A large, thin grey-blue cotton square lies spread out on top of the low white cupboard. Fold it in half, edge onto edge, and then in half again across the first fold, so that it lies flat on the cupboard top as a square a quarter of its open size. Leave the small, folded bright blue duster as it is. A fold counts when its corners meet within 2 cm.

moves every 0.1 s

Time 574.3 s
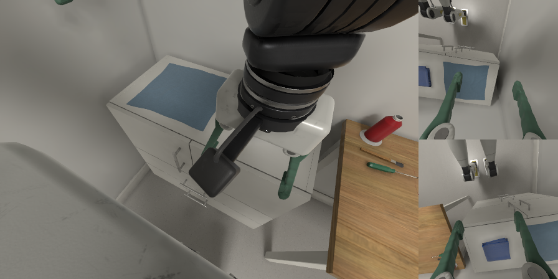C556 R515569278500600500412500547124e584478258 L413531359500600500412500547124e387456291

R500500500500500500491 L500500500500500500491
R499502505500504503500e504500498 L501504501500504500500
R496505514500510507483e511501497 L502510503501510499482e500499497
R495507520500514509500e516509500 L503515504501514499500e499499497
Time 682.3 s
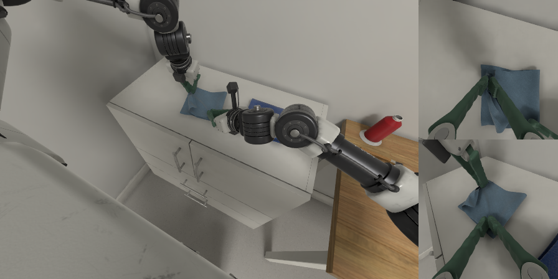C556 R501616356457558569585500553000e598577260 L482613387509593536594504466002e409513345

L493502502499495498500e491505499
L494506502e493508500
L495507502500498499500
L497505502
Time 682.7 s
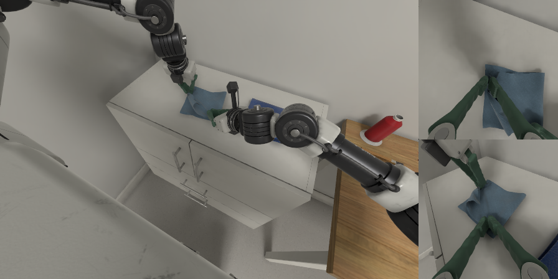C556 R501616356457558569585500553000e598577260 L479615387510593536596502470002e406515345

hold
hold
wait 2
L502499501500501500500
L503498502500502500500
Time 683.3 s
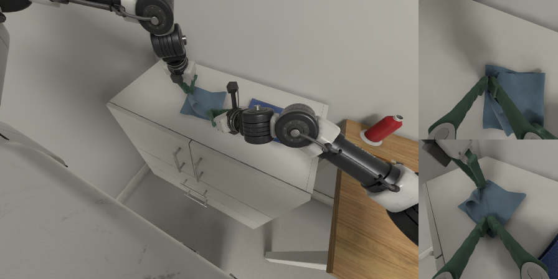C556 R501616356457558569585500553000e598577260 L479615388510593536595502469002e406516345

L504498503500503500500
L505499504500504500500
L505500504500505500500
L504502503500504500500
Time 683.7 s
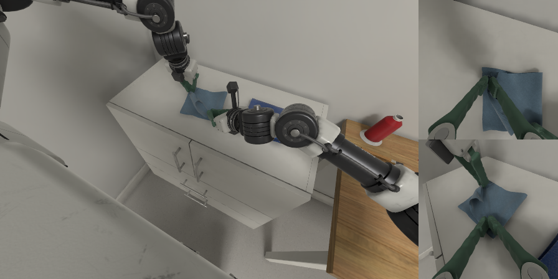C556 R501616356457558569585500553000e598577260 L481615389512593536593502464002e407515345

L503503502500503500500
L502503501
L501502501
hold
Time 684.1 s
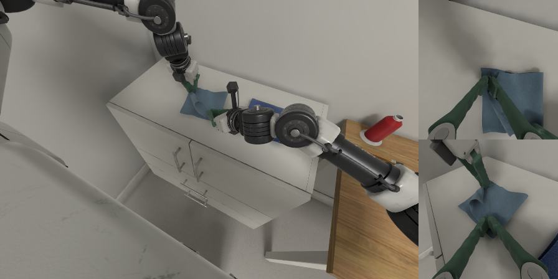C556 R501616356457558569585500553000e598577260 L482616389513593535592502462002e407516345

hold
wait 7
R500498501 L500504500500500499500
R501494504500501500510 L500508500499500498500
R505490517500507500506
